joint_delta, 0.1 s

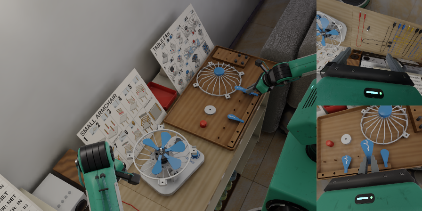R joints 82 113 -109 137 -136 39 47, 377 -492 114, 61 -2 -80, -5 -100 -1, 11. L joints 106 56 -75 100 105 -116 49, 537 333 429, 0 0 -100, 0 100 0, 110. Torso joints 603. Base. Camera 140 598 1322, 37 -53 -76, -87 -47 -10

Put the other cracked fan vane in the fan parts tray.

R520511429497437475522496 L498501499502498503500500 T503 B500500500
